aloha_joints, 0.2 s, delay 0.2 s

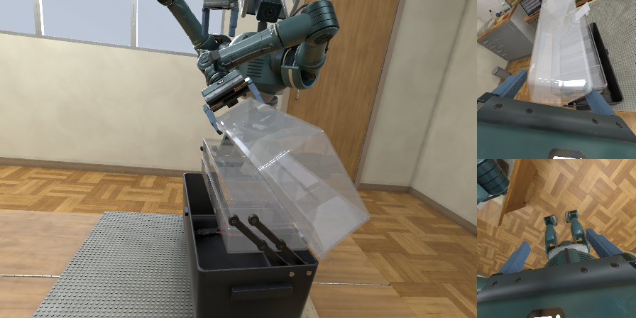R joints 132 13 -82 97 -47 100 -89, 289 12 505, 0 0 -100, 0 -100 0, 110. L joints 111 31 -125 106 -115 109 96, 494 302 291, 29 81 -52, 55 -58 -60, 110. Torso joints 416. Camera 1053 739 401, -76 -58 -29, -63 77 11
[1.946, 0.538, -2.183, 1.855, -2.016, 1.902, 1.667, 1.00, 2.299, 0.235, -1.431, 1.693, -0.818, 1.746, -1.561, 1.00, 0.416]

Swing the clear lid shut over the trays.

[1.917, 0.450, -2.206, 1.799, -2.018, 1.973, 1.694, 1.00, 2.299, 0.235, -1.431, 1.694, -0.818, 1.746, -1.561, 1.00, 0.416]
